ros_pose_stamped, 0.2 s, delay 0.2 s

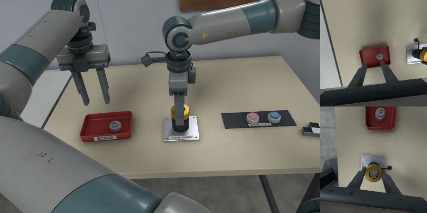R 600 118 62, 1 0 -100, 91 -41 0, 57. L 692 351 128, 0 0 -100, -31 -95 0, 52. Camera 48 328 563, 76 -20 -62, -32 -94 -8
right_pose: {position: {x: 0.6005, y: 0.1184, z: 0.0617}, orientation: {x: 0.841, y: 0.542, z: 0.004, w: 0.000}}
right_gripper: {position: 0.0575}
left_pose: {position: {x: 0.6921, y: 0.3507, z: 0.1281}, orientation: {x: -0.987, y: 0.159, z: -0.001, w: 0.000}}
left_gripper: {position: 0.0520}

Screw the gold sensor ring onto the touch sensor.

right_pose: {position: {x: 0.6018, y: 0.1195, z: 0.0514}, orientation: {x: 0.840, y: 0.542, z: 0.000, w: -0.001}}
right_gripper: {position: 0.0474}
left_pose: {position: {x: 0.6928, y: 0.3509, z: 0.1277}, orientation: {x: -0.987, y: 0.159, z: -0.001, w: 0.000}}
